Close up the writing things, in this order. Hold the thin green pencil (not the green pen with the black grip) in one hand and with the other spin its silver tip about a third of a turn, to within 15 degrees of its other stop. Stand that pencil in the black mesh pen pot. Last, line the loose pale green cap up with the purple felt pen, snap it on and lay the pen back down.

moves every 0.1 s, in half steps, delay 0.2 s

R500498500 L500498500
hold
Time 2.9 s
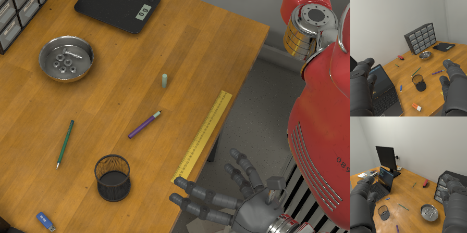C559 R505678464410522463463503593126t518426647i518574647m482574647r482426647e580725537 L525718353430518569569541559126t518574647i518426647m482426647r482574647e580780278

hold
R503496500 L503496500
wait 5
R499498498
R488508491506496495500t500504500i500496500m500496500r500504500
R476522481515490489500t500507500i500493500m500493500r500507500
R462534468521484485500t500510500i500490500m500490500r500510500
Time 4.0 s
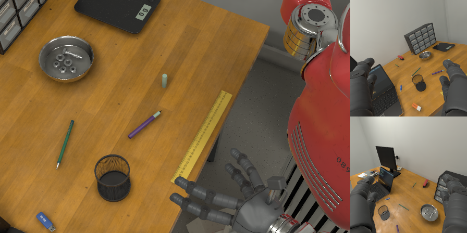C559 R505678464410522463463503593126t518426647i518574647m482574647r482426647e580725537 L525718353430518569569541559126t518574647i518426647m482426647r482574647e580780278

R454540462523480481500t500510500i500490500m500490500r500510500
R450544460525480479500t500509500i500490500m500490500r500510500
R449546458527480480500t500507500i500489500m500489500r500511500
R450548460527480480500t500505500i500489500m500489500r500511500
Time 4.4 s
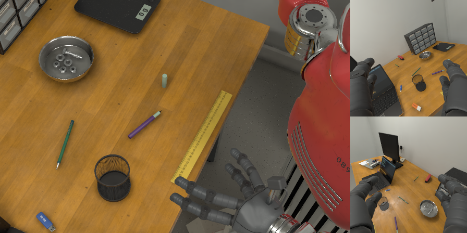C559 R498685458417536458453495588111t518437647i518563647m482563647r482437647e568723535 L525718353430518569569541559126t518574647i518426647m482426647r482574647e580780278

R452550461527480480500t500505500i500489500m500489500r500511500
R450558460527480480500t500506499i500489498m500489498r500511498
R450572455527480480500t500507500i500489494m500489494r500511494
R447584455526482478500t500508500i500489490m500489490r500511490
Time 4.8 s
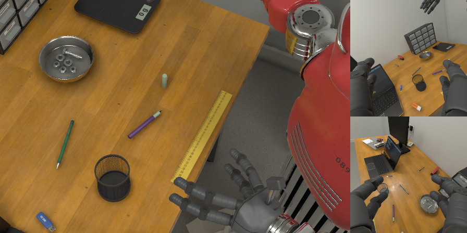C559 R488696450430556455439487579090t518445647i518551647m482551647r482449647e541728525 L525718353430518569569541559126t518574647i518426647m482426647r482574647e580780278

R448588456526482478500t500509498i500490487m500490487r500510487
R452586458526480481500t500509494i500490489m500490489r500510489
R453592460526480481500t500509491i500490493m500490493r500510493
R453594460526480481500t500509488i500490497m500490497r500510497
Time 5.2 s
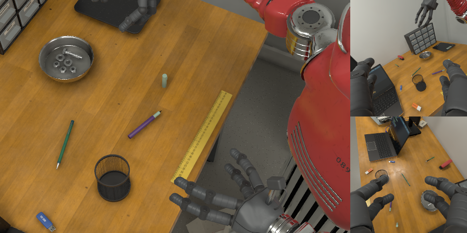C559 R477714441447574459427484566065t518454646i518536638m482536638r482464638e527733515 L525718353430518569569541559126t518574647i518426647m482426647r482574647e580780278

R454592462524482482500t500509489i500490499m500490499r500510499e468512464
R460594462523482483500t500509493i500495500m500495500r500505500e475504469
R461594467521484485500t500508497i500495500m500495500r500505500
R461596467519486486500t500507499i500496500m500496500r500504500
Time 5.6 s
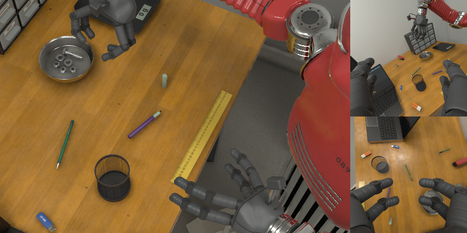C559 R467735432464587467416485551041t518467634i518524631m482524631r482476631e519737506 L525718353430518569569541559126t518574647i518426647m482426647r482574647e580780278

R461600467519486486500t500506500i500496500m500496500r500504500
R464600467518486487500t500506500
R466600468518486487500t500505500
R466602468518486487500t500505500
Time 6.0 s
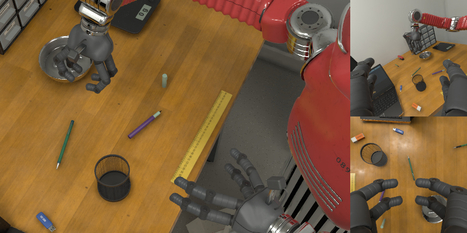C559 R459756426478595477409488539027t518476631i518519631m482519631r482481631e513741497 L525718353430518569569541559126t518574647i518426647m482426647r482574647e579780278

R465600469518486487500t500501499i500497499m500497499r500503499
R466600470518486487500t500503498i500493497m500493497r500507497
R466602470519486489500t500500499i500499500m500499500r500501500
R470598473517488490500t500501501i500502501m500502501r500498501
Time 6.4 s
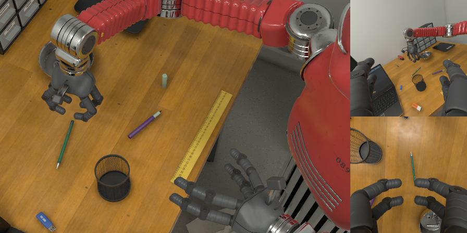C559 R452778419490599487404494529020t518482631i518517631m482517631r482483631e507747486 L525718353430518569569541559126t518574647i518426647m482426647r482574647e579780278

R475594476514490492500
R486572488506494495500
R498548497
R501520502
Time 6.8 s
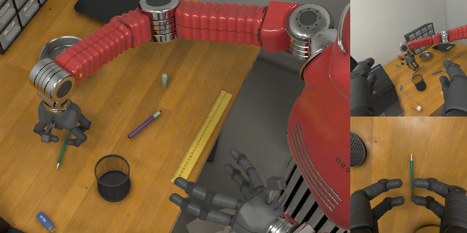C559 R445799414500600499402500519018t518482630i518516630m482516630r482484630e503752472 L525718353430518569569541559126t518574647i518426647m482426647r482574647e579780278

hold
hold
hold
hold
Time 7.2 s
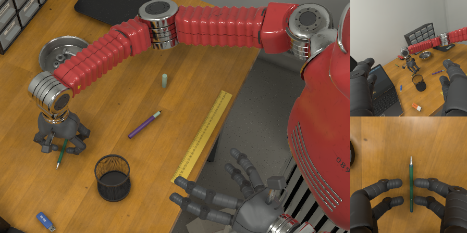C559 R445806414500600500402500518019t518482631i518517631m482517631r482483631e503755471 L525718353430518569569541559126t518574647i518426647m482426647r482574647e579780278

hold
R503494500
R503492500
hold
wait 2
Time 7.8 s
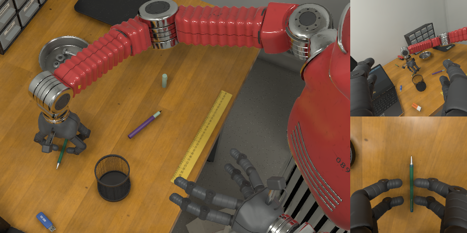C559 R445806413500600500402500518019t518482631i518517631m482517631r482483631e504755471 L525718353430518569569541559126t518574647i518426647m482426647r482574647e580780278

hold
R500500500
R499504498
R498508497
R496508498501500502500
R497508500
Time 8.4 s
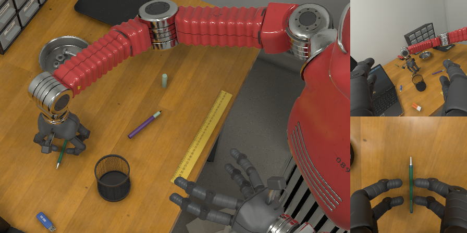C559 R445807413500600500402500518019t518482631i518517631m482517631r482483631e504755470 L525718353430518569569541559126t518574647i518426647m482426647r482574647e580780278

R497506500
R497506500
R499506498
R499508498
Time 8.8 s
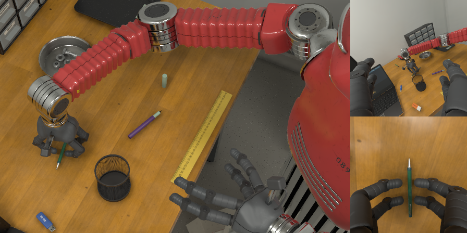C559 R444809413500600500402500518019t518482631i518517631m482517631r482483631e503756469 L525718353430518569569541559126t518574647i518426647m482426647r482574647e580780278

R499508498
R500508500
R501508502
R501508502
